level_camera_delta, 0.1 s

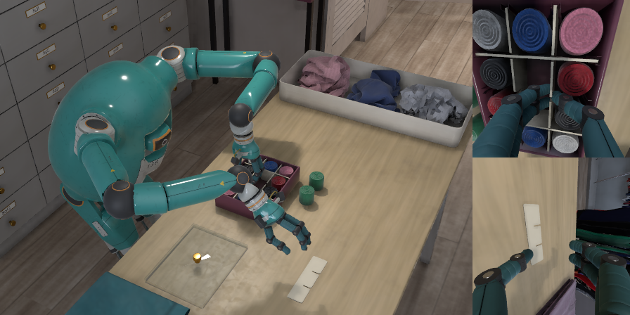R 127 1153 1091, 62 70 -35, 61 -71 -35, 56, tips 0 -37 146, 12 36 147, -12 35 147. L 16 1212 1442, 12 99 -6, -86 13 49, 0, tips 0 8 145, 12 -7 146, -12 -7 146. Base. Camera 1262, -1 62 79, 100 2 0

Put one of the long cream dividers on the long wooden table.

R500500500500500500501t500500500i500500500m500500500 L499493500492500486500t500483491i500515493m500513494 B500500500
